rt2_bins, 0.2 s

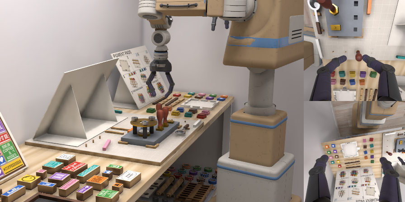R 287 -196 401, 0 0 -100, 0 100 0, 126, tips 0 -74 146, 0 74 147. L 379 167 137, -1 0 -100, 97 26 -1, 38, tips 0 28 146, 0 -27 147. Base. Camera -598 1701 540, 54 -81 -23, -83 -56 1

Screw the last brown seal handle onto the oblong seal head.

0 128 128 128 128 128 128 0 128 128 128 128 128 128 138 116 123 128 128 183 177 128 128 128 128 128 128 128 128 128
